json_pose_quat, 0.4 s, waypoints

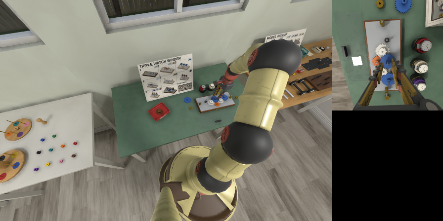R 559 -268 89, 0 0 -100, 99 14 0, 28. Base. Camera 43 182 887, 47 -4 -88, -9 -100 0
{"arm": {"position": [0.559, -0.268, 0.089], "rotation": [0.000, -0.655, -0.756, -0.003], "gripper": 0.028}, "base": [0.000, 0.000, 0.000]}

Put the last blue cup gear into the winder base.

{"arm": {"position": [0.563, -0.218, 0.119], "rotation": [-0.001, -0.654, -0.757, 0.000]}, "base": [0.000, 0.001, 0.000]}
